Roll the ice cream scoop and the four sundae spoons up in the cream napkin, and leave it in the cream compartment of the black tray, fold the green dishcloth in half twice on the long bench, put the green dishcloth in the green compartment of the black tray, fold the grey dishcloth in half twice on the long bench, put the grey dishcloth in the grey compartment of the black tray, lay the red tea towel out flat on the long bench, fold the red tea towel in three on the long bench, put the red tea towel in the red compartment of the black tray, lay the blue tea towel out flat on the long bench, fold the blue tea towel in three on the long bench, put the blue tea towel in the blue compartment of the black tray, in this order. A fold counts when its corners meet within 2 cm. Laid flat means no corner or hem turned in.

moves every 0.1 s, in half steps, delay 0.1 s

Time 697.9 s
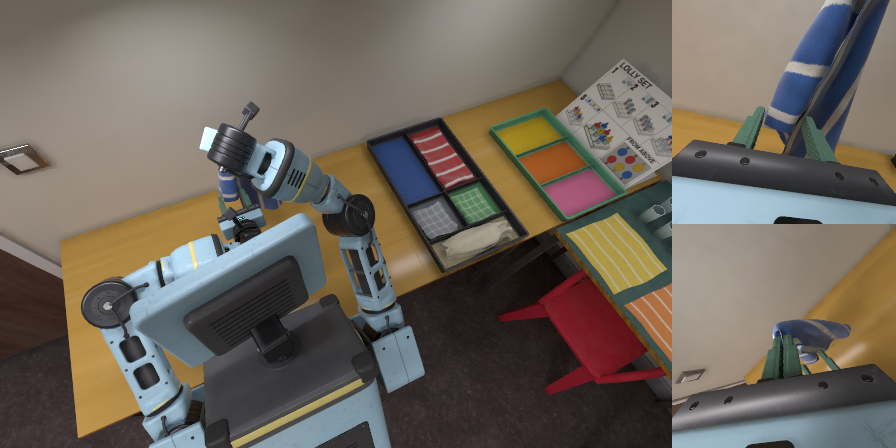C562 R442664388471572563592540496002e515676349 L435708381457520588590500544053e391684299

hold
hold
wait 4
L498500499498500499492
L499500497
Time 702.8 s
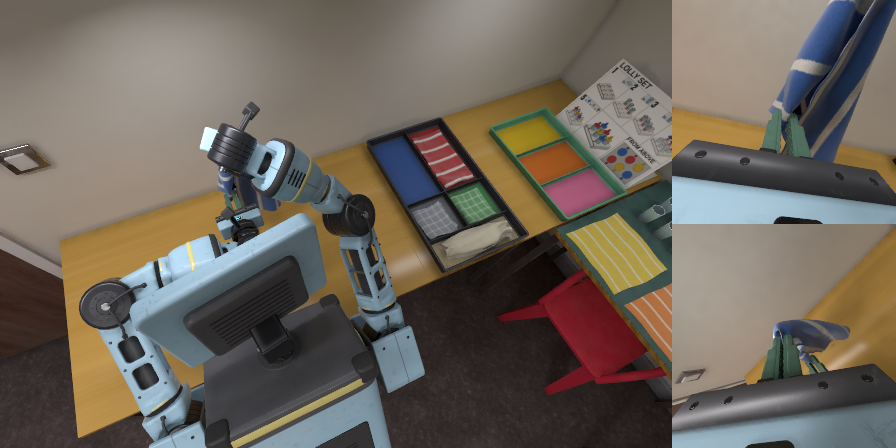C562 R442664388471572563592540496002e515676349 L434709382457521588590500544009e390684299

R503504503504490489500 L494496498493502506500
R505504504508484486500 L490496498490504509500e488502493
R507502505509478482500 L486494497486506514500e482510495
R506504507511476478500 L484492496485506516500e481506493
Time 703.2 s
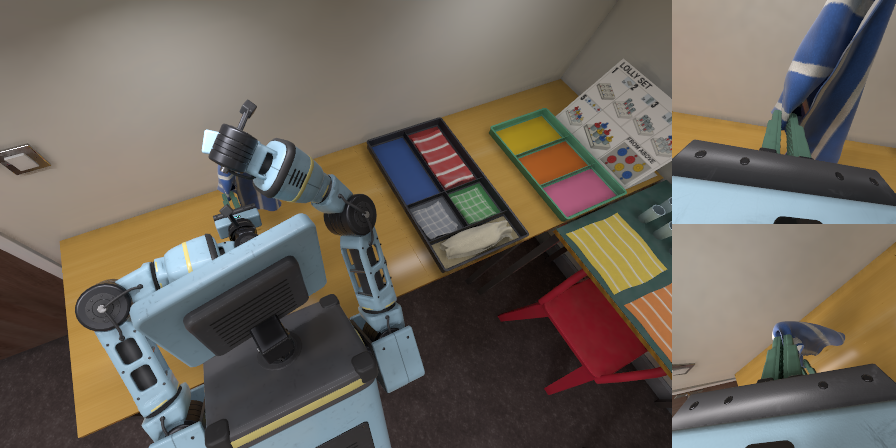C562 R443664389472572564595532506002e515677350 L432708381458524587591508542009e388684298

R507504505511476478500 L484490496485506516500e483506493
R509504505511476478500 L484492496485506516500e482510495
R509504505511476478500 L486492499485506516500e485506494
R507506505511476478500 L486492499486506514500e490498492
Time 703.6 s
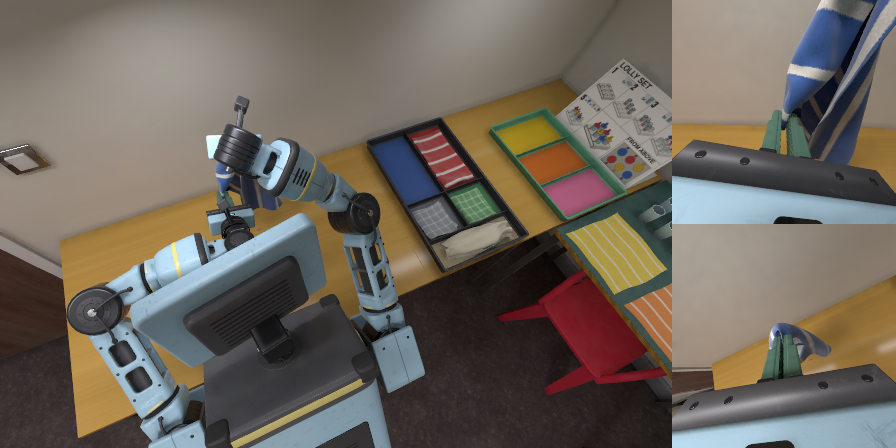C562 R445665390472571564596515525002e518677351 L429706381459529586591523536009e384686296

R509506505509476478500 L486490497486506514500e490502494
R508504507509476478500 L486490497485506516500e488510498
R506506507510476480500 L486492499485506516500e491506496
R506508507510476480500 L481488499485508518500e486506492
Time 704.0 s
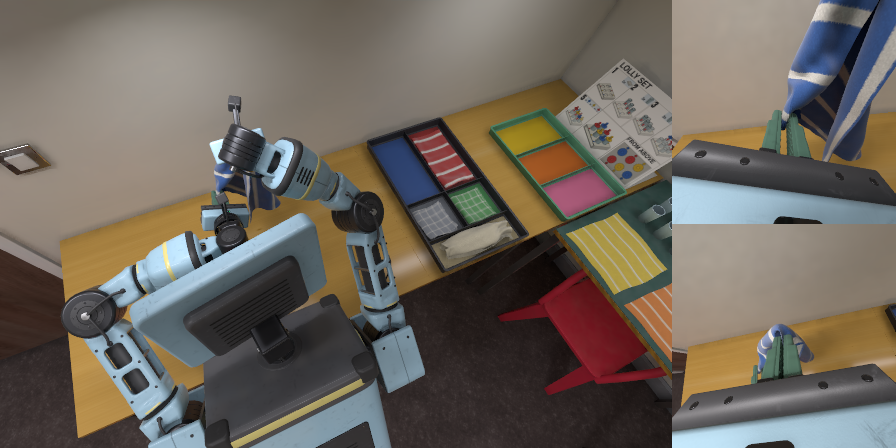C562 R446666392472571564590497543002e520677352 L426704380459534585589537528009e382687295

R505510508511476478500 L479484498483512517500e481512493
R505508508511476478500 L479488498481514516500
R506508507511476478500 L478488500483512517500
R506508507511476478500 L481486499483512517500e487502490
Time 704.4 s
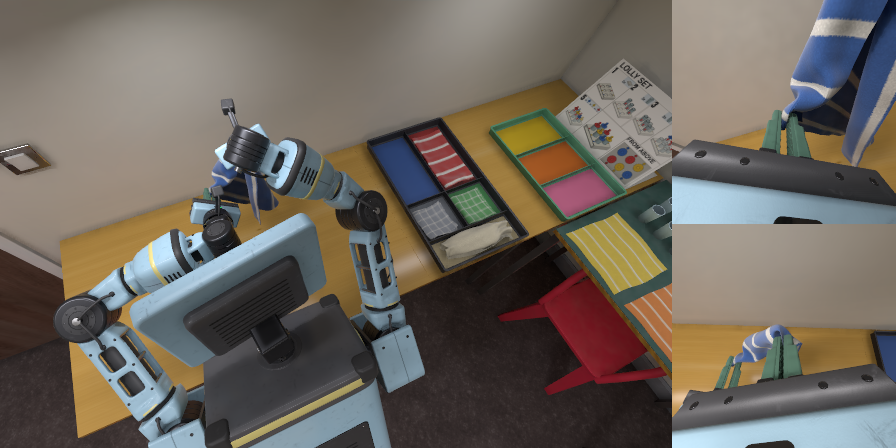C562 R448668393471570565579479557002e522679354 L421702380462540583585551515009e378688293

R505508508511476478500 L479486498480514518500e485510494
R503508510511476478500 L477486498480514518500e488506493
R503510508511476478500 L479486498483512517500
R505510508511476478500 L481484499483512517500
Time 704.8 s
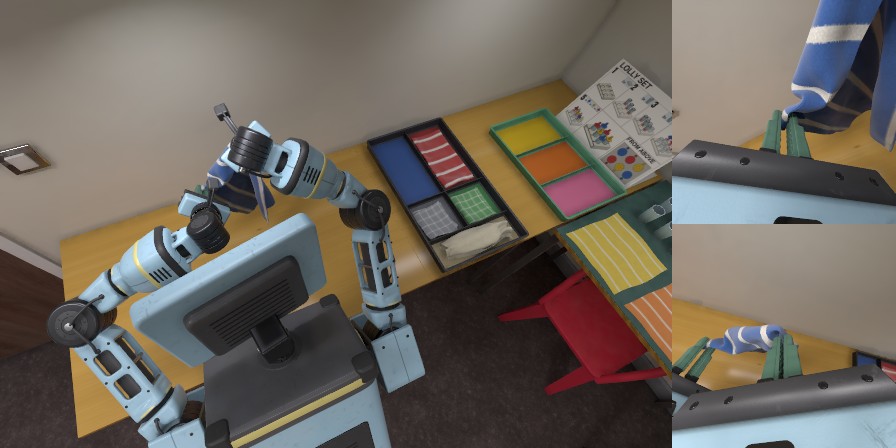C562 R449670395471570565563462568002e525679355 L417698379464547581578563498009e375689291

R507510509511478478500 L481484499483514517500e496498494
R503510508509478478500 L481482499483514517500e496506500
R502510507509476478500 L481484499483512517500e498502499
R503510508511476478500 L481484499483514517500e501494496
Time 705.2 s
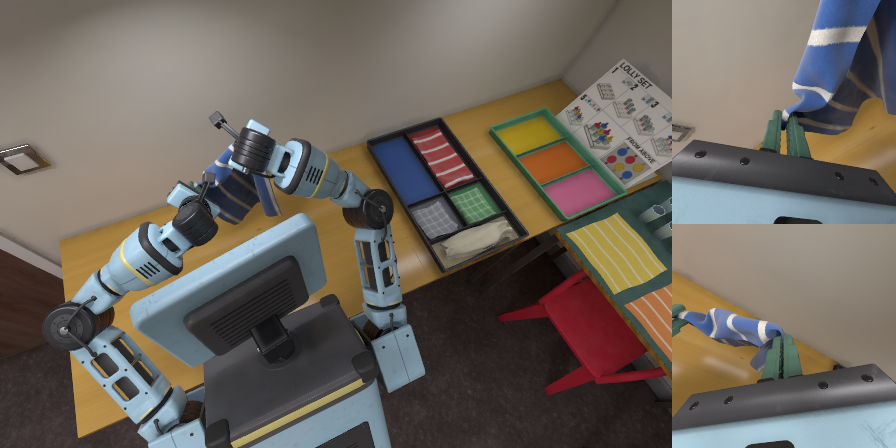C562 R450672397471570566542448574002e527680356 L413695379466553578568571482009e374689290

R506512507512476479500 L483482500483516517500
R506510507512478479500 L485482501485516516500
R506510507511478478500 L485482501485514516500
R506510507511476478500 L481480499485514516500
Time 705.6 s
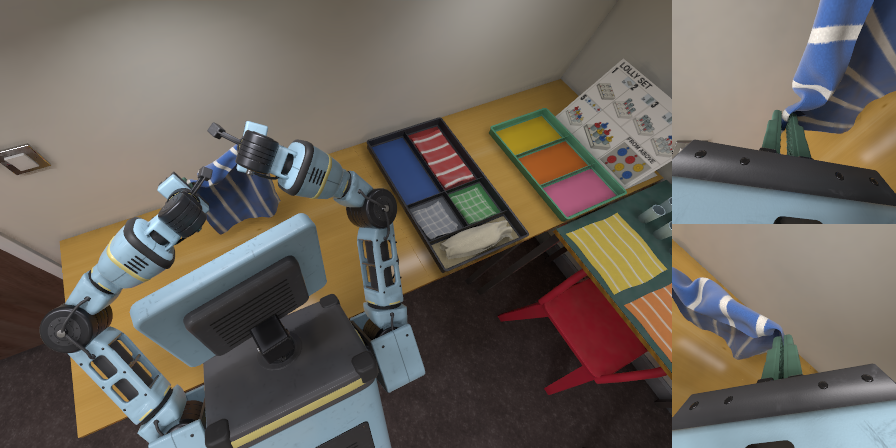C562 R451675399471569567520436574002e529682357 L409691379468558575556576466009e374687289

R504510506511476478500 L481480499485516516500
R504510506511478478500 L481480499486516514500
R502510505511478478500 L481480499486514514500
R504510506512476479500 L481480499485514516500
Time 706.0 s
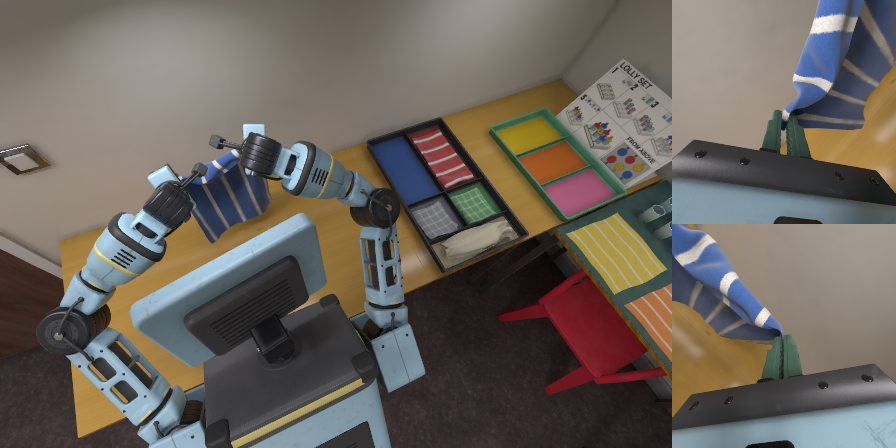C562 R452677400471568567496429570002e531683358 L405687379469563572542576451009e375685287

R504510506512478479500 L484482498485514516500
R504508506509482482500 L486486499489512513500
R500506504505486487500 L487488499493510508500
L494494500496504505500
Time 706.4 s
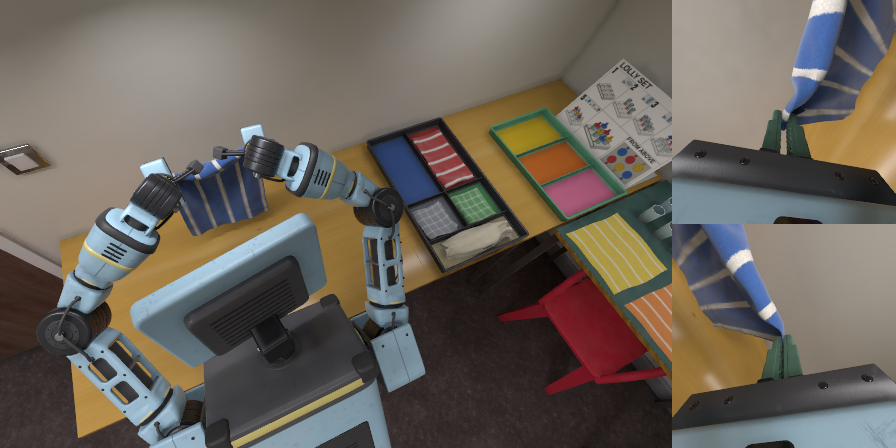C562 R452679401470567568475426562002e533684359 L401683379470566568529575440009e376683287

R502502501501498498500 L498498499
R502500501 L500500500500500500497
L500500500500500500497
L500500500500500500497
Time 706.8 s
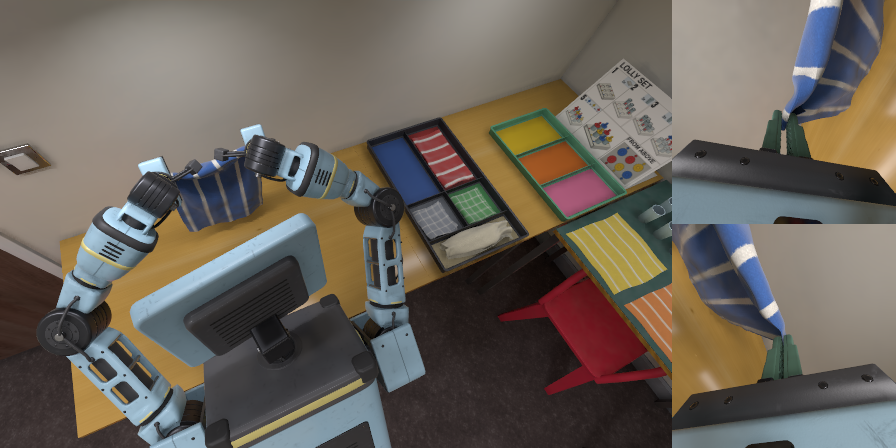C562 R453679402470567568473426561002e534684360 L401683379470567568527574439009e377683287

L500500500500500500497
L500500500500500500497
L500500500500500500497
L500500500500500500497
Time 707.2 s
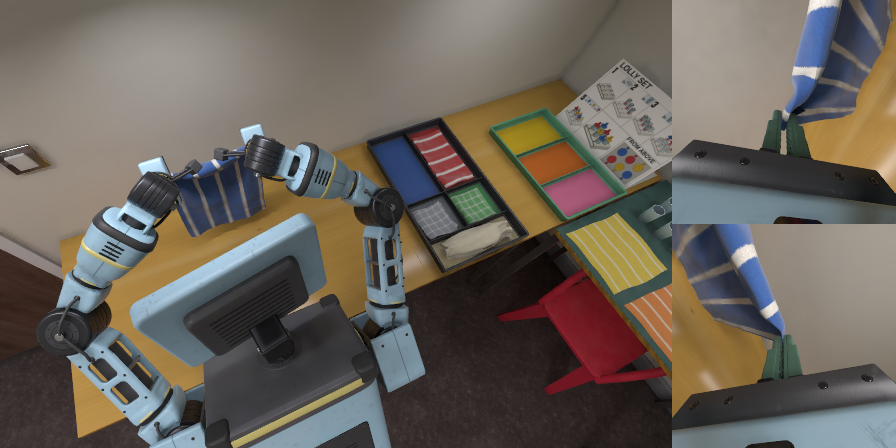C562 R452679401470567568473426561002e534684360 L401683379470567568527574439009e377683287

L500500500500500500497
L500500500500500500497
L500500500500500500497
L500500500500500500497
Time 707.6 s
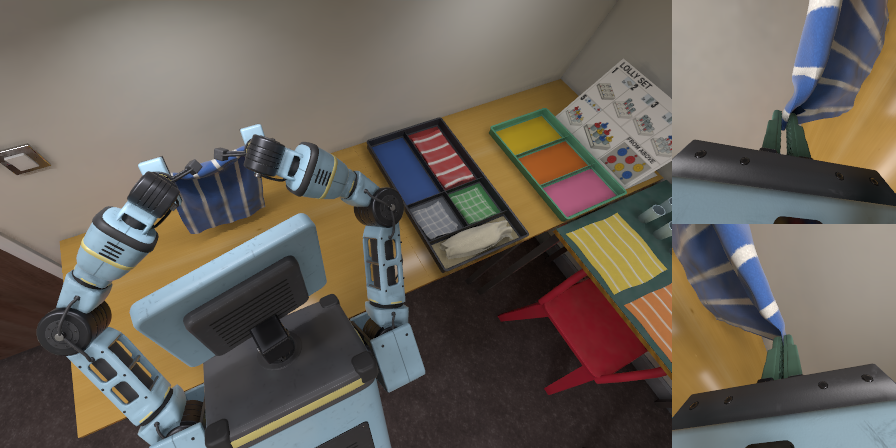C562 R452679401470567568473426561002e534684360 L401683379470567568527574439009e377683287

L500500500500500500497
L500500500500500500497
L500500500500500500497
L500500500500500500497
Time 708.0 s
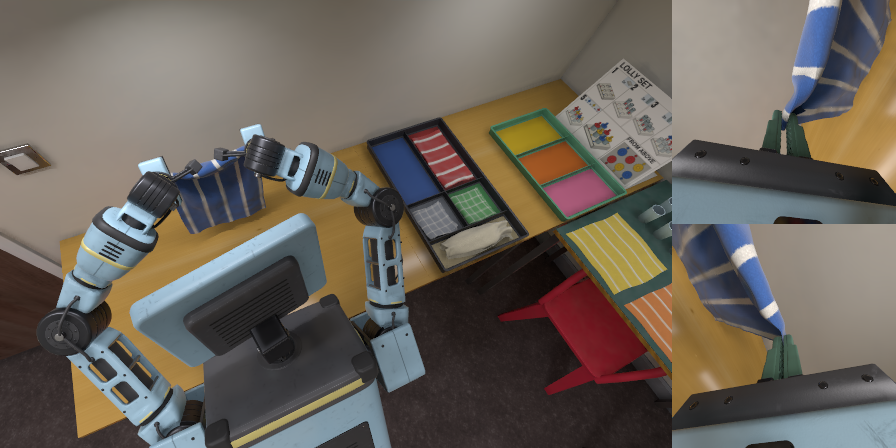C562 R452679401470567568473426561002e534684360 L401683379470567568527574439009e377683287

L500500500500500500497
L500500500500500500497
L500500500500500500497
L500500500500500500497
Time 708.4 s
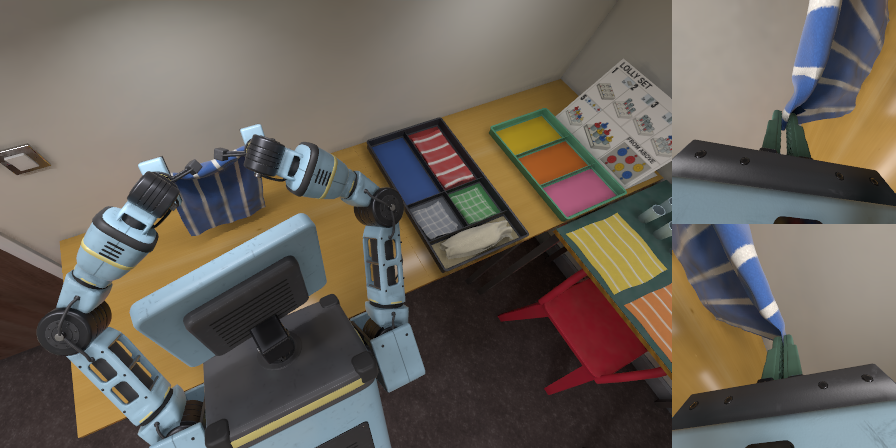C562 R452679401470567568473426561002e534684360 L401683379470567568527574439009e377683287

L500500500500500500497
L500500500500500500497
L500500500500500500497
L500500500500500500497
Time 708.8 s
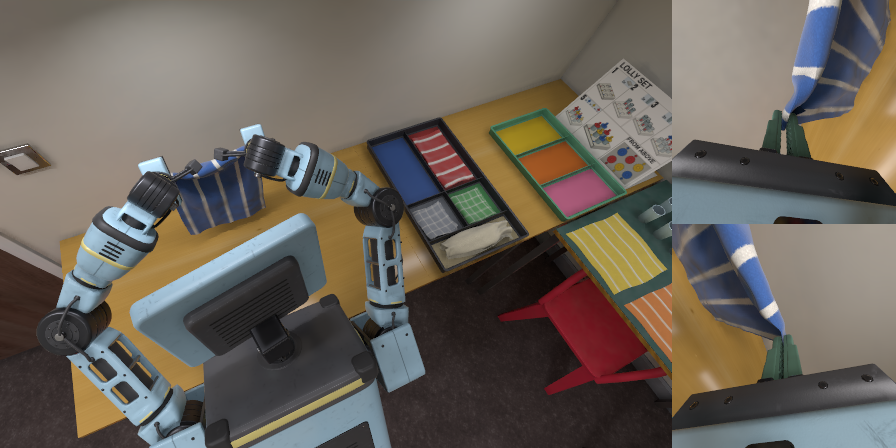C562 R452679401470567568473426561002e534684360 L401683379470567568527574439009e377683287

L500500500500500500497
L500500500501500498497
R499500502 L499502502503500499497
R495504507502500501500 L495508507
R492508514 L492514514501500503500
R489510524504500501500 L486520525503500503500
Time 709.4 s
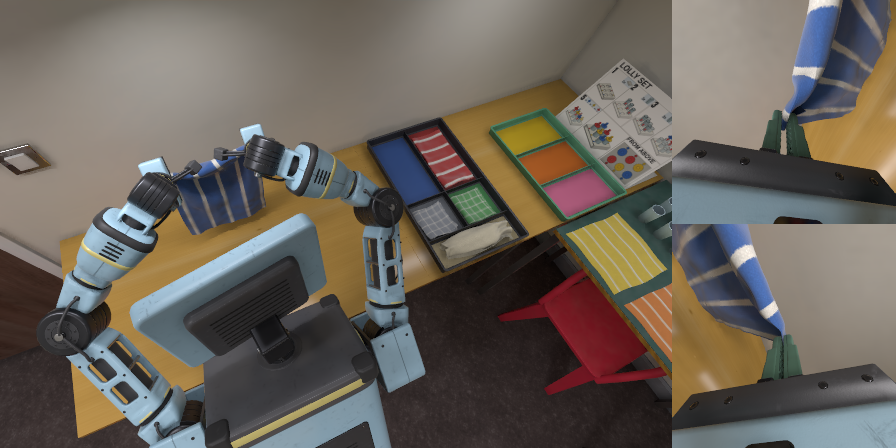C562 R452680402469567568473425561002e534684360 L400684380470566569527575440009e376683287

R488510532506500502500 L484526530504498501500
R487512534 L481530531504498501500
R488514532504500501500 L482530530506500502500
R488514532506500502500 L482528530
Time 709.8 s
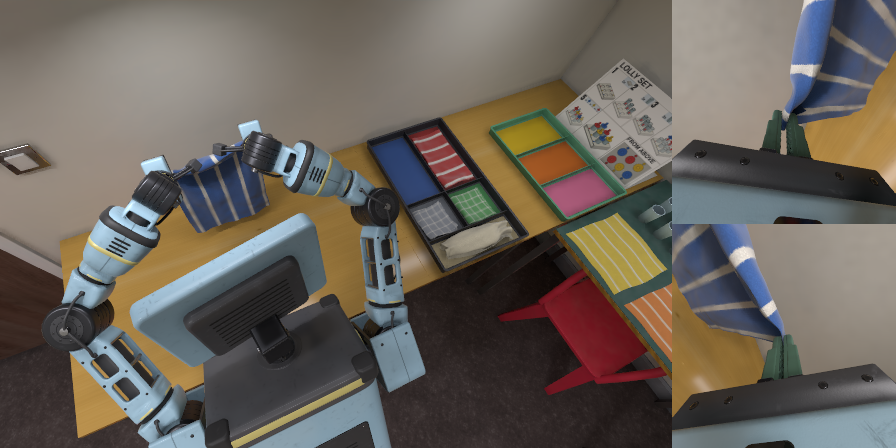C562 R449682409469565570474424559002e532686361 L397690386468564570526577442009e376686289

R488512532506500502500 L483524528504500501500
R491508524504500501500 L487518523504500501500
R494508515 L492516514
R499514504 L495518502
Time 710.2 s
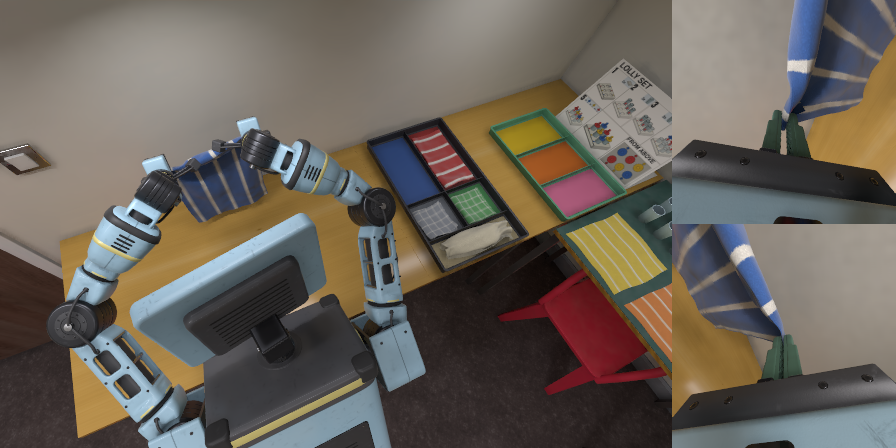C562 R447684415468562572475422557002e530688362 L393695391468562572525579444009e374690291

R502524494 L500524494498500499500
R505534491496500499500 L502536488496500499500
R508540486494500498500 L507544483494500498500
R511540478493500495500 L509544478494500498500
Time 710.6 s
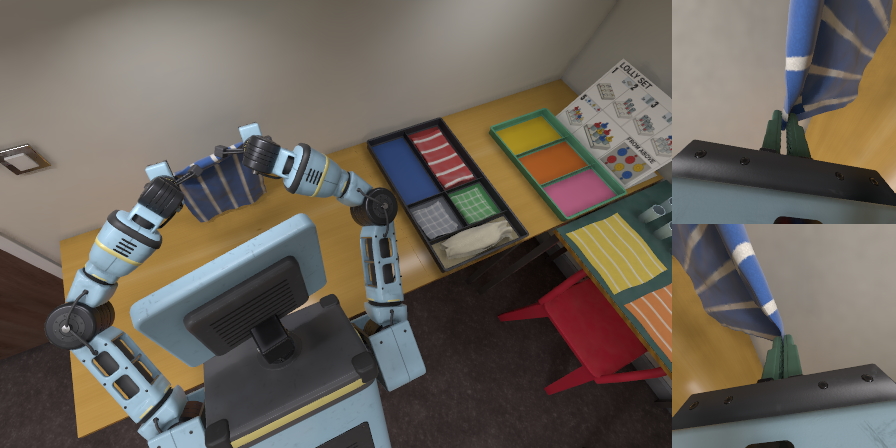C562 R448690414469563571475422558002e532691363 L394701390468563571526578443009e372693290

R513536471493500495500 L515538472493500497500
R516534465493500497500 L518532464493500497500
R516534463494500498500 L520530460493500497500
R517530462494500498500 L520530460494500498500e484500481
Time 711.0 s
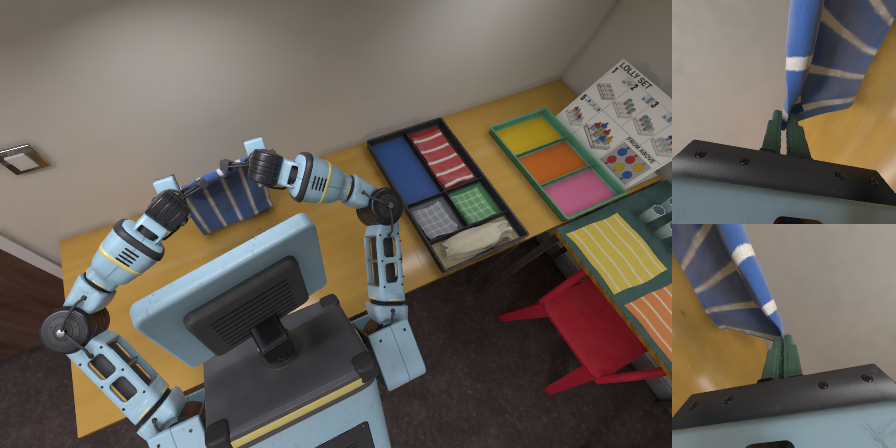C562 R451698407470567568473426561002e536694365 L397709383469567568527574439009e369695288

R515528461493500497500 L517530462495500496500
R515528461493500497500 L518528460493500495497
R514530463493500497500 L517530462493500497497
R518530464491500495500 L518530464493500497497
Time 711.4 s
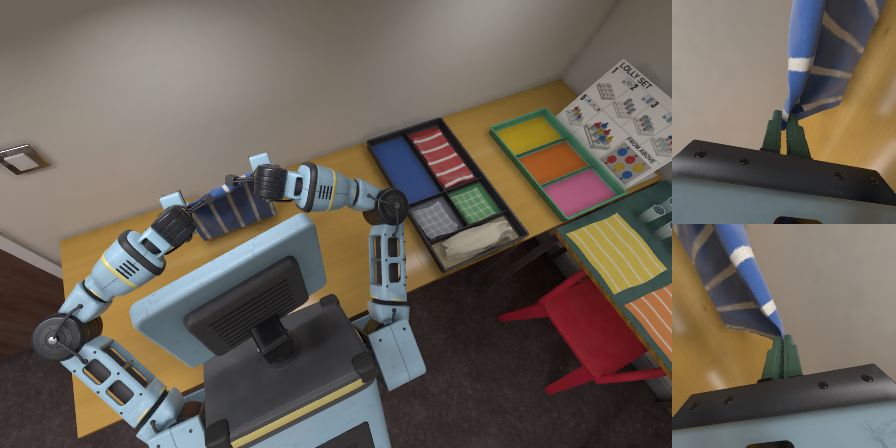C562 R454705399471570565472429564002e540696366 L401715374471570565529571436008e365696285

R517526468493500495500 L514526469493500497497
R509514482 L507514483494500498497
R502504494498500499500 L501506496496500499497
L500502500498500499497
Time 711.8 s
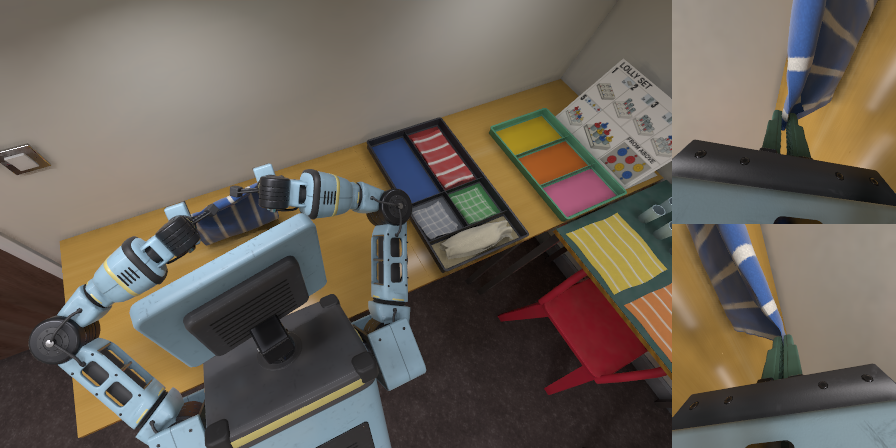C562 R457709393473573562470432567002e543697367 L403720369472573562530568433008e364697284

L500500500500500500497
L500500500500500500497
L500500500500500500497
R501502496498500499500 L501502498500500500497
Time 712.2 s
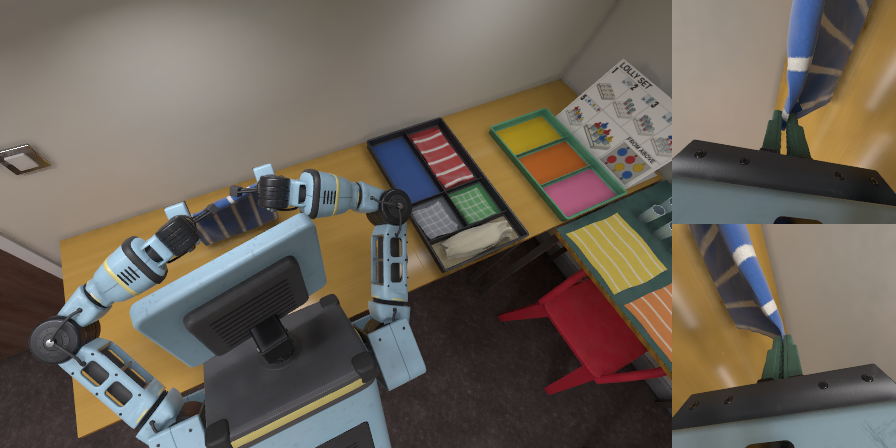C562 R457709393473574562470432567002e543697367 L403720369472574562530568433008e364697284

R508516484494500498500 L506512485496500499497
R514528469493500497500 L511524472493500497497
R517534462491498496500 L516530465491500496497
R517532462489500496500 L516532463489500496497
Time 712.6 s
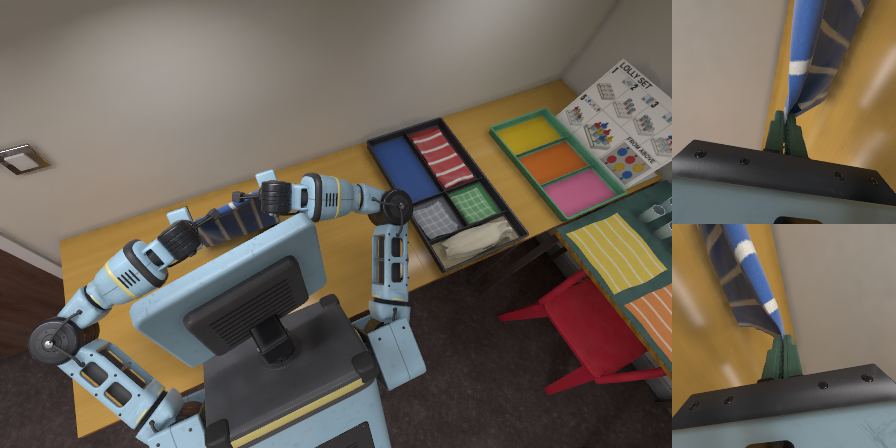C562 R459713389474576559469435570002e544698367 L405723365474576559531565430003e363698283

R516534463489500496500e511502500 L515532461489500496500
R514532463490500494500 L513530462491500495500
R515530461490500494500 L514532465490500494500
R517530462489500496500 L515532467489500496500
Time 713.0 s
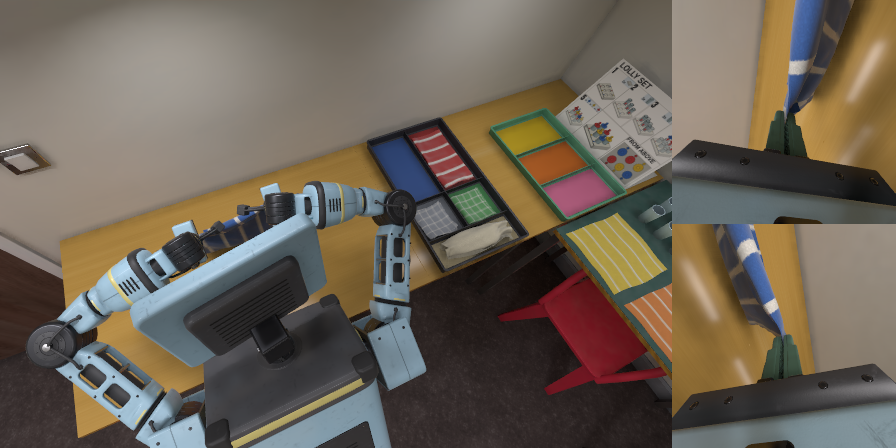C562 R462720381477581553467442574002e546699367 L408730357476581554533559426003e361700282

R516530463489500496500 L515532467489500496500
R516530465487500495500 L515532467487500495500e497502497
R514532465485500494500 L517532468485500494500
R516536465484500492500 L516534470483500493500
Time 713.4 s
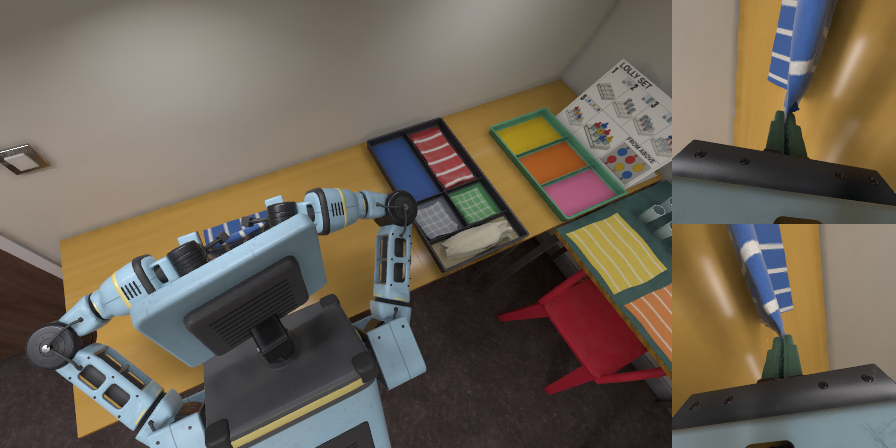C562 R466726373479587546465450579002e548701368 L411737350479586546535550421003e360702281

R517536466484500492500e507498498 L517536468482500491500
R518534464483500493500e513488494 L514538465484500492500
R516532463483500493500e511496498 L514538463483500493500
R516536465483500493500 L516536465483500493500
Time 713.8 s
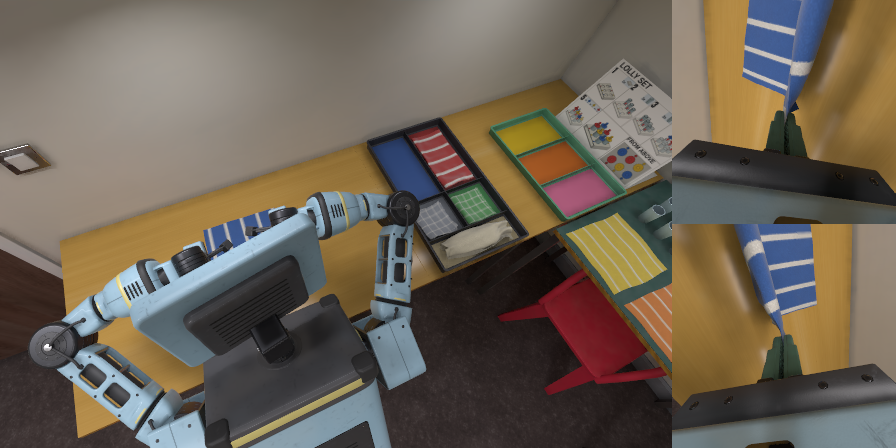C562 R469734365484592535462462584002e549701368 L415745343484592535537539416003e359704282

R516538465482500491500 L514536469483500493500
R514536463482500491500 L512534470484500492500
R513534462483500493500 L512532470482500491500
R514534465483500493500 L512530468479500492500
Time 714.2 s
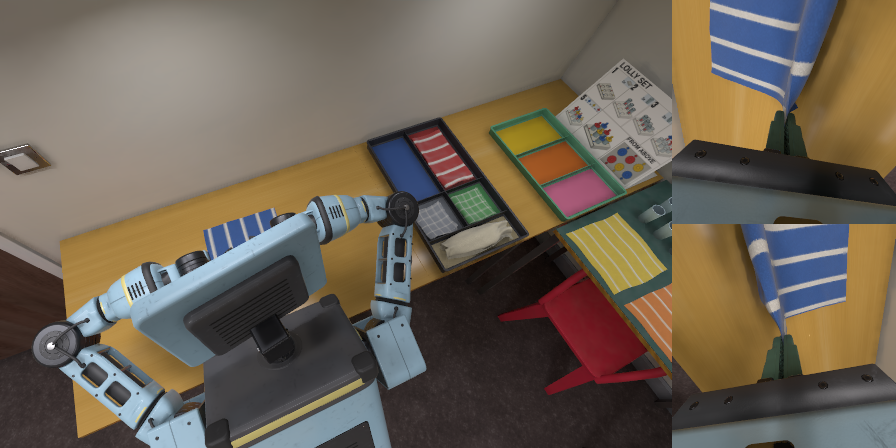C562 R473742357490597523461475588002e549704369 L418753336490597524539526412003e359708282

R515536467480500490500 L513530471474500490500
R515538467478500489500 L513530473471500487500
R513538466478500491500 L510530474469500486500
R511534466478500491500 L509528476469500486500
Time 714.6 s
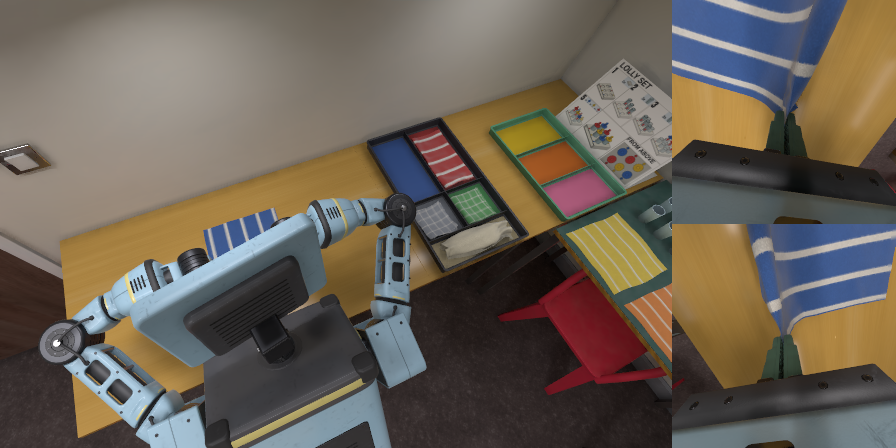C562 R476750350496600509460491591002e549709370 L421759329498600504541505409003e358712283

R510526474481500493500 L509522482475500488500
R507520483487500495500 L507514488481500493500
R504510491 L503506493e501498503
hold
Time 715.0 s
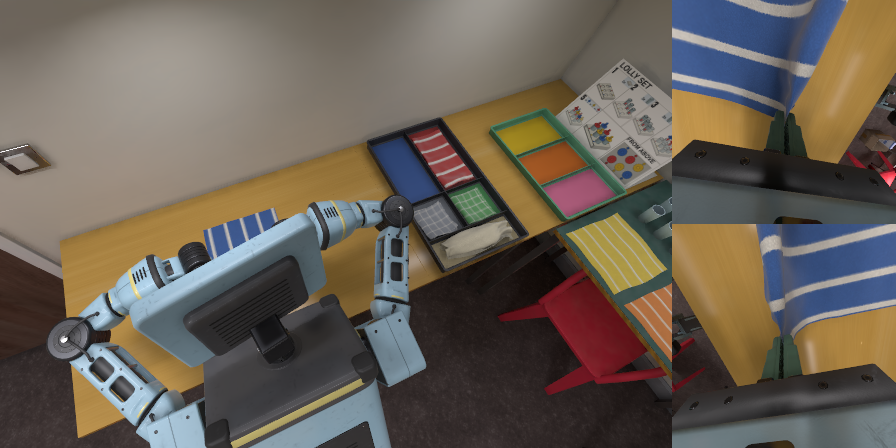C562 R478755345501600497459503591002e549713371 L422764326505599487540486409003e359717285

L501500498
hold
hold
hold
R501500503
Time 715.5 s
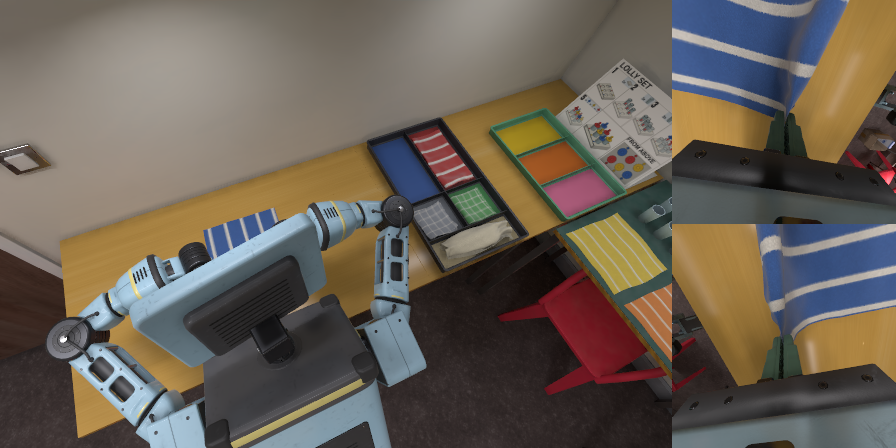C562 R478755344501600497459503591002e549714371 L422764325505599488540486410003e359716285

hold
hold
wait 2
R501504496499500497500 L501502498496500499500
R502510494495500496500 L503506499495500496500
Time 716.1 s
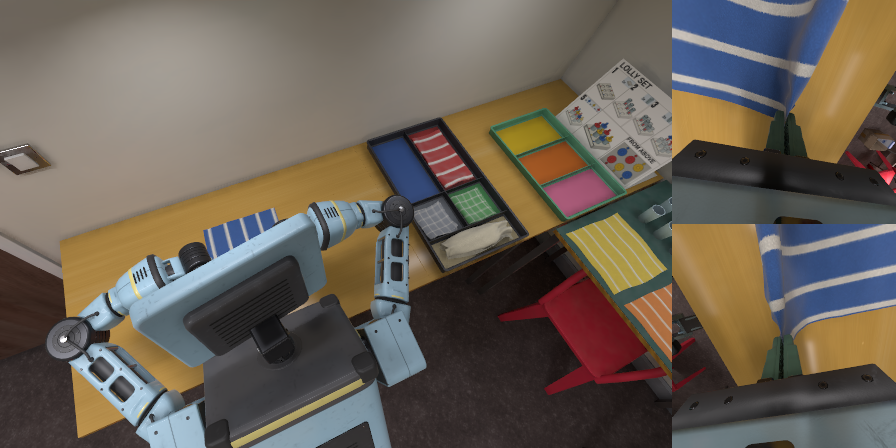C562 R478756345501600497459503591002e549714371 L422764325505599487540486410003e359716285

R504518491493500497500 L501512496491500495500
R504522489491500496500 L502516494489500496500
R504524489489500496500 L502518494489500496500
R504524489491500496500 L502516494489500496500
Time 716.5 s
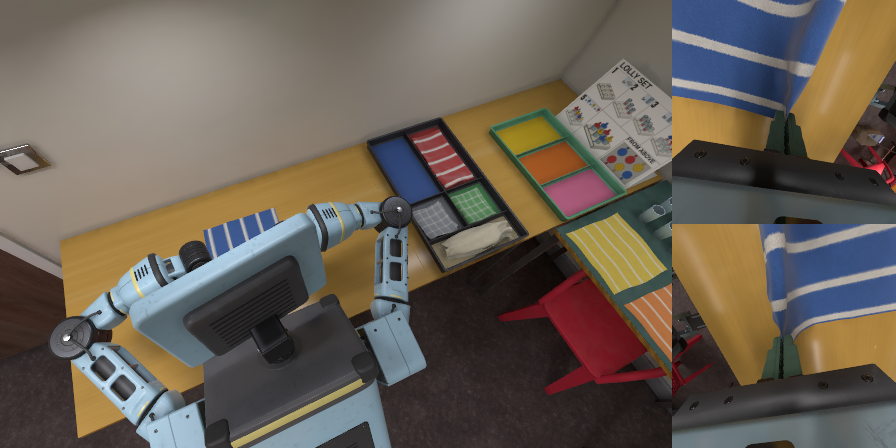C562 R479759343504600491460510591002e549716372 L423766324509598481540479411003e359718286

R505526491494500498500e500510500 L501516498493500497500
R505526493e500510500 L501516503
R504526495e502512501 L500518506
R505528498e504512500 L497518507e498504499
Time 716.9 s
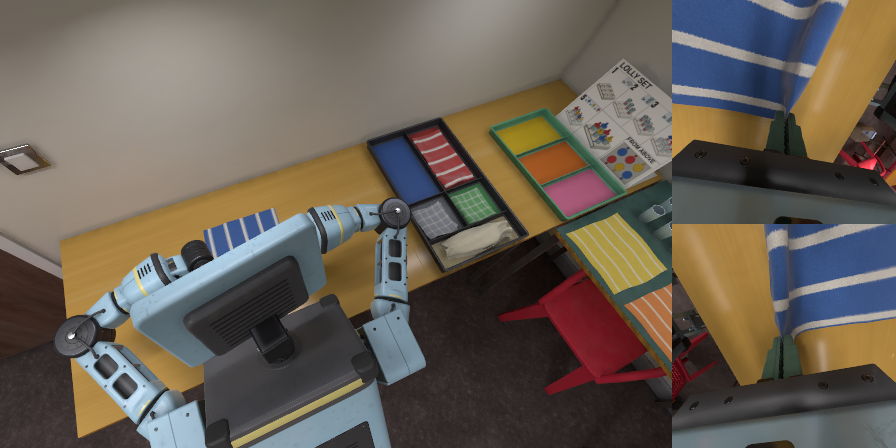C562 R479765341506599488460514590002e549719372 L423770324510597477539474412003e359721287

R505526498 L495518509e500504500
R503526499 L495516509504500501500
R500530500504500501500 L497520507507500503500
R499526504506500502500 L496518509511500504500
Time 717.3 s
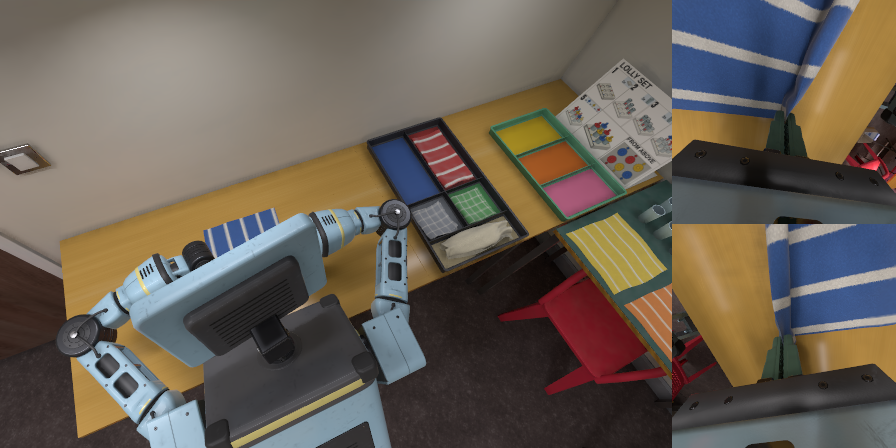C562 R480771341505599488460513591002e550722372 L422774326510597478539476411003e359723287

R499526502506500502500 L495518507511500504500
R499526502506500502500 L495516507511500504500
R499522502506500502500 L497514507509500504500
R499516504504500501500 L498512506507500503500
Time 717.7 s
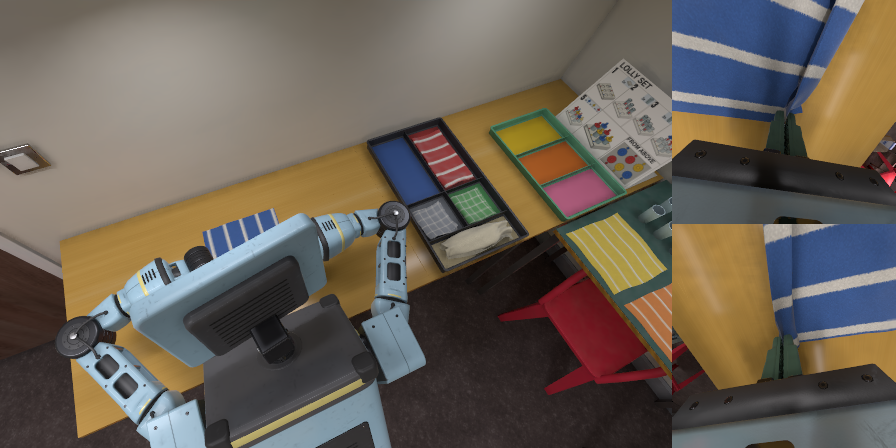C562 R480777341503600492459508591002e550725372 L422777328507599486540485410003e358724286

hold
hold
L497510501
L497510501501498503500
hold
